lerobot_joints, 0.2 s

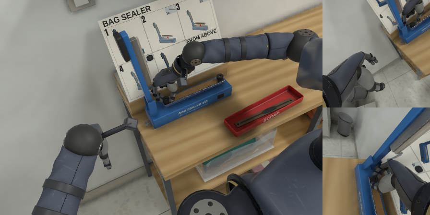R joints 86 13 -86 82 73 -57 21, 579 96 89, 0 0 -100, 62 78 0, 19, tips 16 31 124, 23 65 125, 6 65 125, -10 40 60, -21 40 54. L joints 91 96 -72 136 79 -75 41, 398 357 184, 0 0 -100, -100 0 0, 70, tips 15 -5 124, 24 -89 125, 7 -89 125, -10 -40 66, -21 -39 60. Torso joints 578. Base. Camera -74 310 810, 64 -19 -74, -41 -90 -12
{"right_j1.pos": 85.6, "right_j2.pos": 12.6, "right_j3.pos": -86.4, "right_j4.pos": 81.7, "right_j5.pos": 73.2, "right_j6.pos": -56.7, "right_j7.pos": 20.6, "right_grip.pos": 20, "right_thumb_x.pos": 15.6, "right_thumb_y.pos": 31.0, "right_thumb_z.pos": 124.3, "right_index_x.pos": 23.3, "right_index_y.pos": 65.1, "right_index_z.pos": 125.4, "right_middle_x.pos": 5.9, "right_middle_y.pos": 64.5, "right_middle_z.pos": 125.0, "right_ring_x.pos": -9.7, "right_ring_y.pos": 40.0, "right_ring_z.pos": 59.6, "right_little_x.pos": -21.4, "right_little_y.pos": 40.0, "right_little_z.pos": 53.8, "left_j1.pos": 91.0, "left_j2.pos": 96.0, "left_j3.pos": -72.1, "left_j4.pos": 135.6, "left_j5.pos": 79.5, "left_j6.pos": -75.0, "left_j7.pos": 41.5, "left_grip.pos": 72, "left_thumb_x.pos": 14.7, "left_thumb_y.pos": -4.6, "left_thumb_z.pos": 123.9, "left_index_x.pos": 23.8, "left_index_y.pos": -88.9, "left_index_z.pos": 125.1, "left_middle_x.pos": 6.6, "left_middle_y.pos": -89.3, "left_middle_z.pos": 125.0, "left_ring_x.pos": -9.7, "left_ring_y.pos": -40.2, "left_ring_z.pos": 66.1, "left_little_x.pos": -21.5, "left_little_y.pos": -38.8, "left_little_z.pos": 59.7, "t1.pos": 577.7, "forward.pos": 0.0, "left.pos": 0.0, "turn_left.pos": 0.0}

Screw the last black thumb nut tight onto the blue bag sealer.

{"right_j1.pos": 85.2, "right_j2.pos": 11.9, "right_j3.pos": -86.5, "right_j4.pos": 84.9, "right_j5.pos": 62.9, "right_j6.pos": -61.6, "right_j7.pos": 38.9, "right_grip.pos": 4, "right_thumb_x.pos": 15.6, "right_thumb_y.pos": 40.0, "right_thumb_z.pos": 122.3, "right_index_x.pos": 22.7, "right_index_y.pos": 60.7, "right_index_z.pos": 124.4, "right_middle_x.pos": 5.9, "right_middle_y.pos": 61.7, "right_middle_z.pos": 123.9, "right_ring_x.pos": -9.7, "right_ring_y.pos": 41.0, "right_ring_z.pos": 56.6, "right_little_x.pos": -21.4, "right_little_y.pos": 41.0, "right_little_z.pos": 51.8, "left_j1.pos": 90.7, "left_j2.pos": 96.1, "left_j3.pos": -72.4, "left_j4.pos": 135.7, "left_j5.pos": 79.1, "left_j6.pos": -74.6, "left_j7.pos": 41.6, "left_grip.pos": 73, "left_thumb_x.pos": 14.6, "left_thumb_y.pos": -4.5, "left_thumb_z.pos": 123.9, "left_index_x.pos": 23.7, "left_index_y.pos": -88.3, "left_index_z.pos": 125.1, "left_middle_x.pos": 6.6, "left_middle_y.pos": -88.8, "left_middle_z.pos": 125.0, "left_ring_x.pos": -9.7, "left_ring_y.pos": -39.9, "left_ring_z.pos": 65.7, "left_little_x.pos": -21.1, "left_little_y.pos": -38.9, "left_little_z.pos": 59.2, "t1.pos": 580.1, "forward.pos": 0.0, "left.pos": 0.0, "turn_left.pos": 0.0}
